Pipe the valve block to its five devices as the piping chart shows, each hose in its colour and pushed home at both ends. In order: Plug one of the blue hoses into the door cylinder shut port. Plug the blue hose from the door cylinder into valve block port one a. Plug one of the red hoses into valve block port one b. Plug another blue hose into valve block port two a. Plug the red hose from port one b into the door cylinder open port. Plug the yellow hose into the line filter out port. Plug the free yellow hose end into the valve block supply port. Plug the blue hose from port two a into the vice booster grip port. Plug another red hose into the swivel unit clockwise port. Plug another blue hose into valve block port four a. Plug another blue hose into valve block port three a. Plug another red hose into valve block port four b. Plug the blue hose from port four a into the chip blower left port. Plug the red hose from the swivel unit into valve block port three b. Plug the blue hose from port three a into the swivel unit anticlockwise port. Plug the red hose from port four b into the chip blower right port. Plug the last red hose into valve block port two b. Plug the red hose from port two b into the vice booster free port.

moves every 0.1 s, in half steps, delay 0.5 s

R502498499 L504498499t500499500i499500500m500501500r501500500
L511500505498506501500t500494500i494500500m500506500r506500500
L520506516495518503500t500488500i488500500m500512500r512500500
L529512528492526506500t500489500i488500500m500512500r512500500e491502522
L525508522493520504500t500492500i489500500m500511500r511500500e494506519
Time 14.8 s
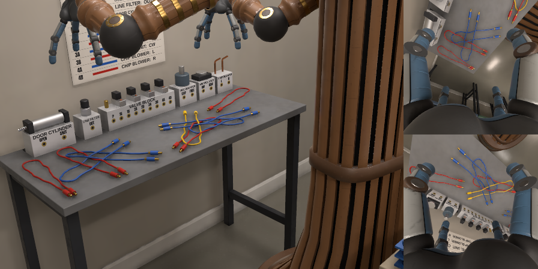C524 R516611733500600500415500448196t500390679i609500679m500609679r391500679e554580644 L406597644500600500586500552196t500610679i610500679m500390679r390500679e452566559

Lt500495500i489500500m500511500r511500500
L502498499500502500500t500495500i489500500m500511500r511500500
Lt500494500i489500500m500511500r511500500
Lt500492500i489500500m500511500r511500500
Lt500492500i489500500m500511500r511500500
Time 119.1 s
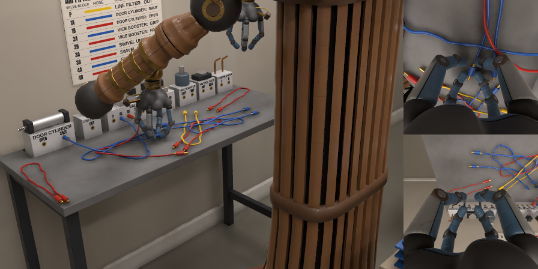C524 R539623758492599508400492504033t500474678i526500679m500526679r474500679e636602739 L450687686496600498402497521033t500526679i526500679m500474679r473500679e422617587

L496502499500514500500
L495502496501512496500r500501500
L495504496502506492500t500499499
L497504497504502493500t500498499m501500500
hold
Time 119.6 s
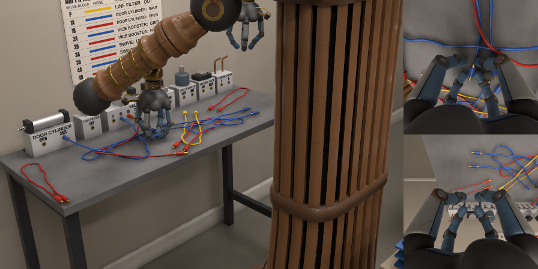C524 R539623757492599508400492504033t500474678i526500679m500526679r474500679e636602739 L449687686495600498406496533034t500528680i526500679m500474679r474500679e420615588

L499502498501500498500t500499500
hold
hold
hold
L493502496500504500500m501499501
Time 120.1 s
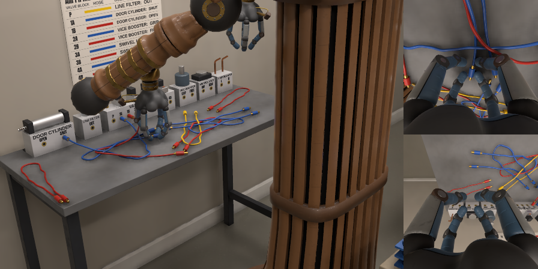C524 R539623758492599507400492504033t500474678i526500679m500526679r474500679e636602739 L449687686499600500409499541034t500527679i526500679m500474679r474500679e419614586

L487502494500508500500
L483502493500510500500t500501501r499501501
L485502495500508500500
L489502497500504500500
hold
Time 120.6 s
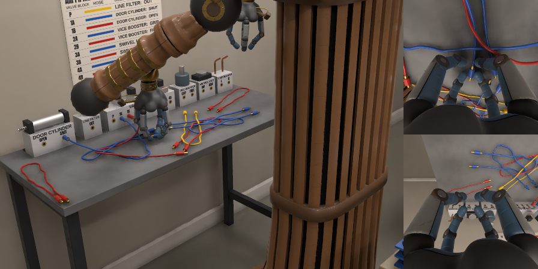C524 R539623758492599507400492504033t500474678i526500679m500526679r474500679e636602739 L448688686500600500409500541032t500526678i526500679m500474679r474500679e419615586

hold
hold
Lt500495500i496500500m500505500r505500500
hold
Lt500495500i495500501m500506500r506500500
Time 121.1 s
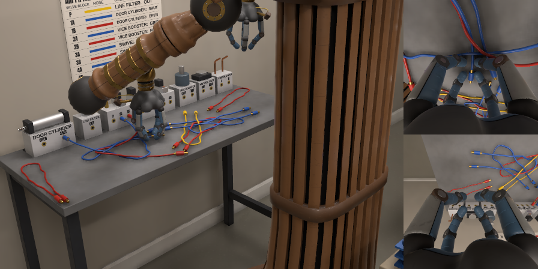C524 R539623757492599508400492504033t500474678i526500679m500526679r474500679e636602739 L445687685500600500412500547032t500526679i526500679m500474679r474500679e418613585

Lt500495500i495500500m500506500r506500500
Lt500495500i495500500m500501500r500500499
Lt500495499i494500499
Lt500494500i494500500m499499499r499499499
Lt500495500i495500500
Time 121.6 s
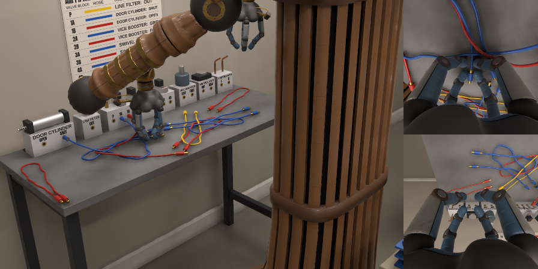C524 R539623758492599507400492504033t500474678i526500679m500526679r474500679e636602739 L445687685500600500412500547024t500521679i523500679m500478679r477500679e418613585

Lt500495500i495500500
Lt500494499i494500499
Lt500493499i493501499
Lt500494499i497501499
Lt500487493i482501490m500516492r515500493
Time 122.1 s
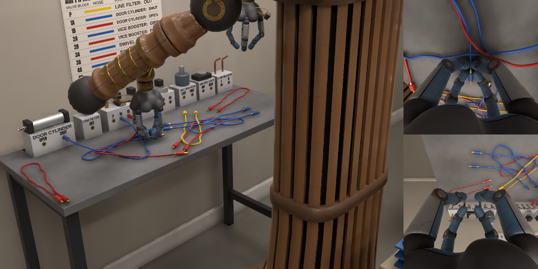C524 R539623758492599507400492504033t500474678i526500679m500526679r474500679e636602739 L445687685500600500412500547016t500514679i515500679m500478679r478500679e418613585

Lt500477484i468502477m500531481r530500482
L509504498t500470478i458503467m499538473r537500474
L518500501t500472479m498531478r528500479
L528494504m498528479
L537486509e502496521
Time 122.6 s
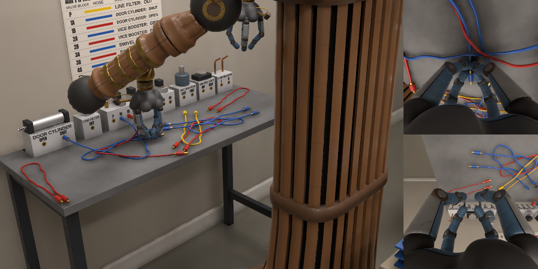C524 R539623757492599508400492504033t500474678i526500679m500526679r474500679e636602739 L444687685499600500412499547013t500510681i513498681m500478679r478500679e418612585

L539476510t500477484i465503475m498521485r520500486
L535470508t500482488i473503482m498514491r512500492
L528470504t500486492i478503487m498509495r507500496
L522474503
L514482502
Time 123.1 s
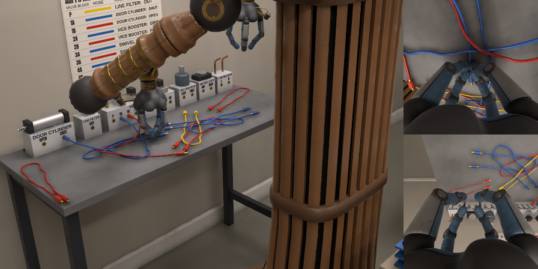C524 R539623758492599507400492504033t500474678i526500679m500526679r474500679e636602739 L449687686500600500412500547000t500508679i512497679m502490674r490500673e418613586

Lt500485491r509500495
hold
hold
Lm498510494
hold
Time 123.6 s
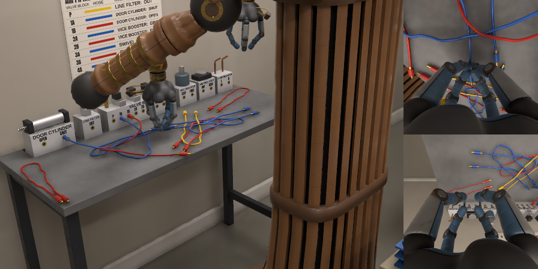C524 R539623758492599507400492504033t500474678i526500679m500526679r474500679e636602739 L457680689500600500412500547000t500509680i513497680m502489674r489501674e419611591

L501498498501496498500
L498498501503484497500
L496496505504472493500
L496496507505460489500t500484490i475503485m498512493r511499494
L494496507507452490500t500481487i471503481m498516490r515499490
L494496507507450490500t500478486i467503478m498519488r518499488
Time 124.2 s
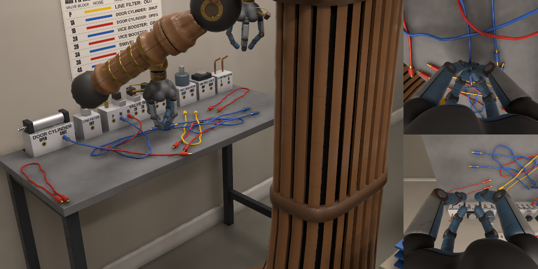C524 R539623758492599507400492504033t500474678i526500679m500526679r474500679e636602739 L457679689500600500412500547000t500509680i513497680m502489674r489501674e419611592

L493494508509450490500t500476483i464503474m498523484r521499485
L495494509509448490500t500473481i461503470m498526481r524499482
L495496509509448492500t500471479i458503467m498528478r527499479
L495496509509448497500
L495496509507448498500
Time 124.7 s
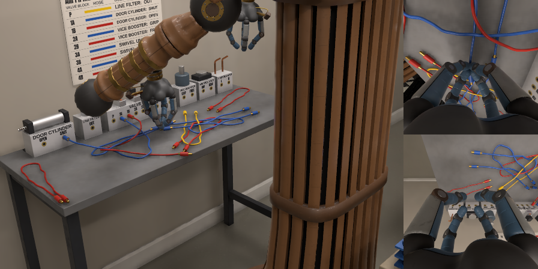C524 R539623758492599507400492504033t500474678i526500679m500526679r474500679e636602739 L456679691506600505402505519000t500509680i512497680m502489674r489501674e422617588

L496498507507448498500e525526495
L496498507504448499500
L495498509502446501500
L497498510502446501500
L497498510500448500500
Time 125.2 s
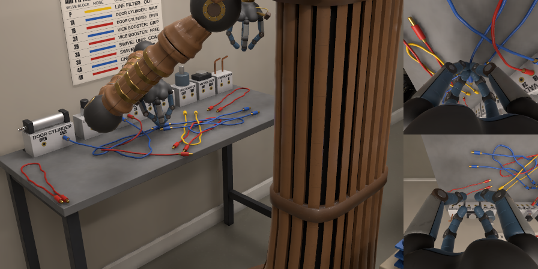C524 R539623758492599507400492504033t500474678i526500679m500526679r474500679e636602739 L455677695509598517405514471000t500508679i512498680m502490674r490500674e429627582

L495498511498448501500
L494498513498448501500i458502466
L493500515496450499500
L488502517494454498500
L482504524494458498500e503486547
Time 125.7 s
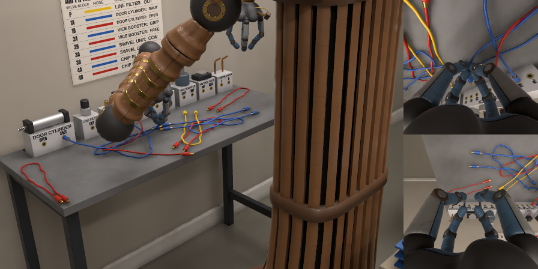C524 R539623758492599507400492504033t500474678i526500679m500526679r474500679e636602739 L453677698500597522432516429000t500508679i512498680m502490674r491500673e436635582

L476506530493464496500t500475482i461502470m498526482r524501483
L471508533492472493500t500474481i460502468m498527480r525501481
L466512536490484491500t500475482i461502470m498526481r524501483
L467510534492492493500t500474481i460502468m498527479r525501481
L476506524495498494500t500473480i458502467m498528478r526501480
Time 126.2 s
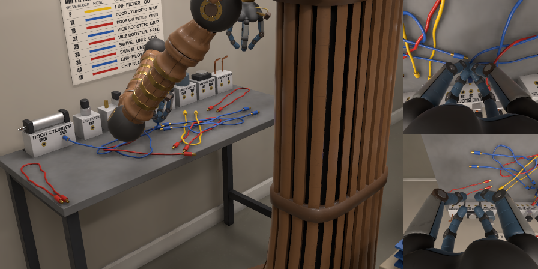C524 R539623758492599508400492504033t500474678i526500679m500526679r474500679e636602739 L450677702491598516473513405000t500507679i512498680m502490674r491499673e442637591

L485502514499500496500
L494500505501500498500i458502466
Lt500475482i461502470m498526481r524501483
Lt500480487i468502478m498519487r517501489
Lt500486491i476502485m498511493r509501495
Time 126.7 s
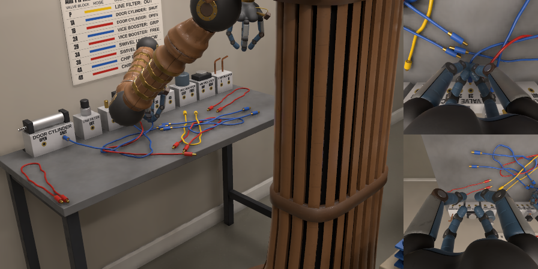C524 R539623758492599508400492504033t500474678i526500679m500526679r474500679e636602739 L442681711495600505496505400000t500507679i512498680m502490674r490499673e441630605

L496494499t500487492i477502486m498510494r508501495
L491488502
L488484505
L488488507r509501495
L489494507
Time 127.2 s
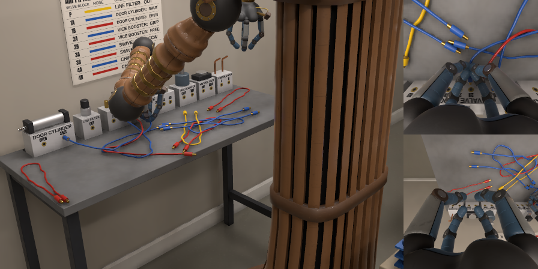C524 R539623757492599508400492504033t500474678i526500679m500526679r474500679e636602739 L441681714497600504496504400000t500507679i512498680m502490675r490499673e440628608

L491498508
L494498507
L495496503
L495498503
L492498506t500484489i473502482m498514491r513500492
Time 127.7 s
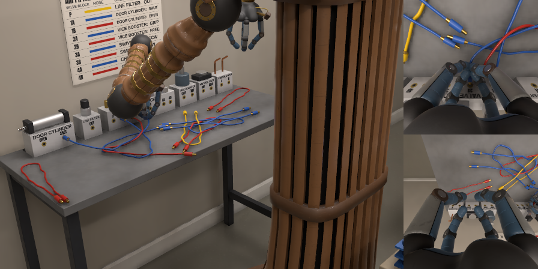C524 R539623758492599507400492504033t500474678i526500679m500526679r474500679e636602739 L438679715497600504496504400000t500507679i512498681m502490675r489499674e439627609

L492498506t500481488i469502479m498517489r516500490
L493496504t500478485i466501475m498520486r520499487
L493496504t500475483i462501472m498523483r523499484
Lt500473481i459501468m498526480r526499481
Lt500471479i458501466m498527478r527499479
